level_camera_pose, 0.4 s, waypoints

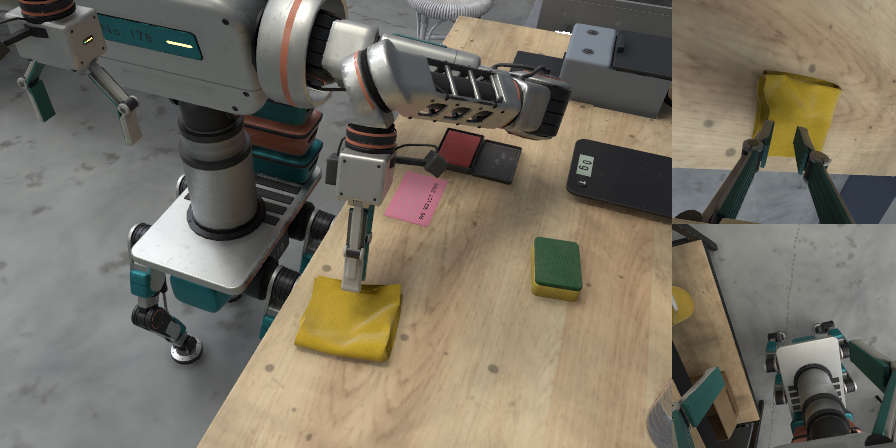R -358 506 729, 0 100 0, -92 0 38, 144. L 27 623 555, -9 93 -36, -23 -37 -90, 27. Camera 1580, 0 69 72, 100 0 0
R411627432500600500408500538144 L507656389491593464477463410027

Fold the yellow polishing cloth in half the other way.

L507646387486597478430475434067
